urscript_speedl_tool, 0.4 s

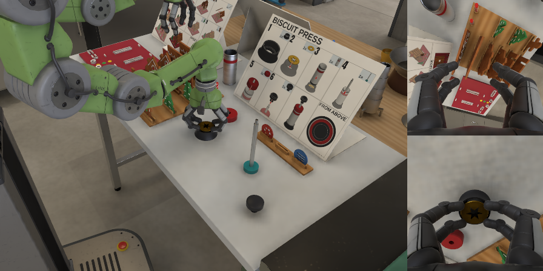R 7 712 873, 0 100 0, -99 0 15, 31, tips 18 -25 130, 18 22 130, -18 22 130, -18 -24 130. L -83 511 1166, 0 100 0, -56 0 -83, 62, tips 18 39 147, 18 -39 147, -18 -39 147, -18 39 147. Base. Camera 735, 0 65 76, 100 0 0

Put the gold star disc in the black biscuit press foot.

speedl(in_tool([0.000, 0.000, 0.000, 0.00, 0.00, 0.00]), a=5) # right
rq_move(183) # right
set_thumb([0.000, -0.009, 0.001]) # right
set_index([0.000, 0.013, 0.001]) # right
set_middle([0.000, 0.013, 0.003]) # right
set_ring([0.000, -0.013, 0.003]) # right
speedl(in_tool([0.000, 0.000, 0.000, 0.00, 0.00, 0.00]), a=5) # left
rq_move(129) # left
set_thumb([0.000, 0.000, 0.000]) # left
set_index([0.000, 0.000, 0.000]) # left
set_middle([0.000, 0.000, 0.000]) # left
set_ring([0.000, 0.000, 0.000]) # left
set_base([0.000, 0.000, 0.000])
